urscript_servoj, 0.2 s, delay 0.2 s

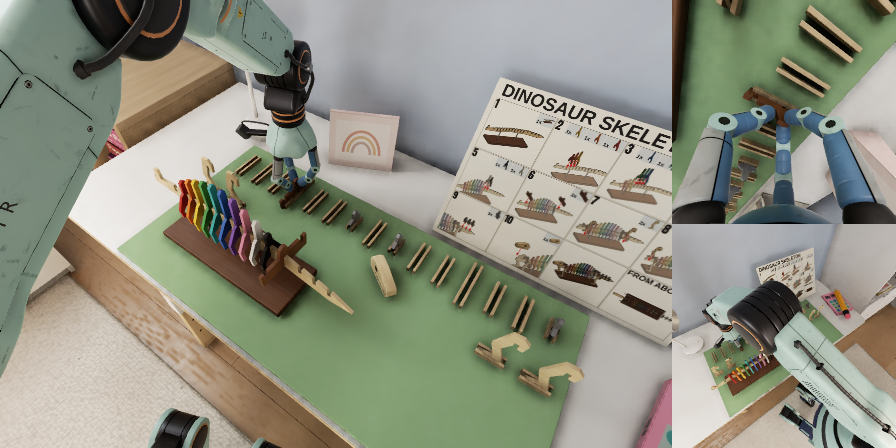R joints 1 48 73 0 48 18, 584 -10 54, 0 0 -100, 95 -32 0, 12, tips 0 -20 146, 9 4 145, -10 5 146. Torso joints 168. Base. Camera 69 -253 600, 60 18 -78, 29 -96 0
servoj([0.0145, 0.8373, 1.2771, 0.0006, 0.8345, 0.3115])
rq_move(234)
set_thumb([0.000, -0.020, 0.146])
set_index([0.009, 0.004, 0.145])
set_middle([-0.010, 0.005, 0.146])
set_torso([0.168])
set_base([0.000, 0.000, 0.0000])

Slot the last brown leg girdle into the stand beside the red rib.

servoj([0.0136, 0.8121, 1.2865, 0.0004, 0.8503, 0.3126])
rq_move(255)
set_thumb([0.000, -0.020, 0.147])
set_index([0.004, 0.003, 0.143])
set_middle([-0.005, 0.003, 0.144])
set_base([0.000, 0.000, -0.0001])
